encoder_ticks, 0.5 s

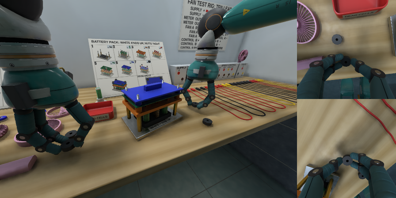R joints 93 65 -79 101 -92 77 2, 501 -215 34, 0 0 -100, -58 -81 0, 16, tips 0 -17 145, 12 17 146, -12 16 146. L joints 83 60 -68 130 -102 88 1, 359 139 36, 0 0 -100, 6 -100 0, 17, tips 0 18 145, 12 -15 146, -12 -17 146. Torso joints 433. Head -6 25. Camera 195 -10 201, 90 -9 -42, -10 -99 0
3102,2788,1151,3194,1006,2928,2071,16,0,-17,145,12,17,146,-12,16,146,2990,2735,1271,3526,893,3048,2054,17,0,18,145,12,-15,146,-12,-17,146,433,1980,2332

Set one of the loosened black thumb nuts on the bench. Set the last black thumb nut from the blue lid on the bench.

3085,2778,1145,3185,990,2912,2070,18,0,-19,145,12,18,146,-12,17,146,2971,2723,1255,3515,861,3037,2053,19,0,20,146,12,-17,146,-12,-19,146,433,1980,2332
